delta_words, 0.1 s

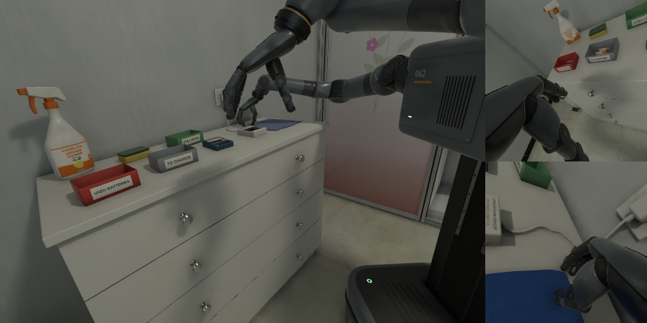R 10 221 1154, 1 100 0, -100 1 3, 35, tips 17 23 123, 26 73 124, 6 76 124, -15 73 121. L 31 59 453, 0 100 0, 100 0 -3, 96, tips 17 13 122, 29 -106 123, 6 -107 125, -18 -107 121. Camera 390, -3 35 94, 100 9 0

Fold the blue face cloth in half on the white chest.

R right 4 down 6 away 1 tipaway 0 close 12t501508499i500496499m500496500r500496500 L left 1 down 1 away 1 tipaway 0
